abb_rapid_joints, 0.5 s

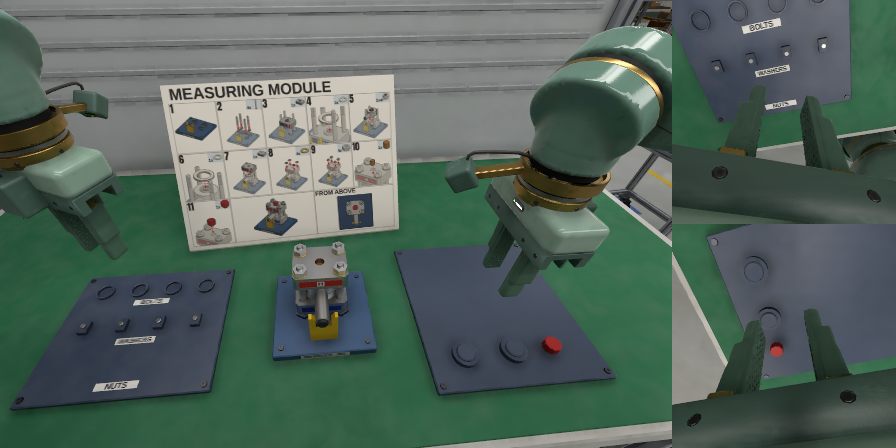R joints 121 51 -98 122 -110 109 -60, 422 -203 141, 1 0 -100, 100 8 1, 33. L joints 134 59 -108 115 -107 112 -2, 441 276 175, 0 -1 -100, -34 -94 1, 30. Torso joints 261. Base. Camera 182 0 435, 75 0 -67, 0 -100 0
T_ROB_R: MoveAbsJ [121.2,50.7,-98.2,121.7,-110.4,108.8,-59.5], vmax, fine, tool0;
T_ROB_R: g_MoveTo 33.3;
T_ROB_L: MoveAbsJ [133.6,58.8,-108.4,115.3,-107.3,111.8,-2.2], vmax, fine, tool0;
T_ROB_L: g_MoveTo 29.8;
Set_torso [261.1];
Set_base [0.0,0.0,0.0];

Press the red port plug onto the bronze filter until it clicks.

T_ROB_R: MoveAbsJ [122.5,68.9,-104.1,127.3,-115.9,110.1,-72.8], vmax, fine, tool0;
T_ROB_L: MoveAbsJ [133.6,58.8,-108.5,115.3,-107.4,111.8,-2.3], vmax, fine, tool0;
Set_base [-0.1,0.0,0.0];
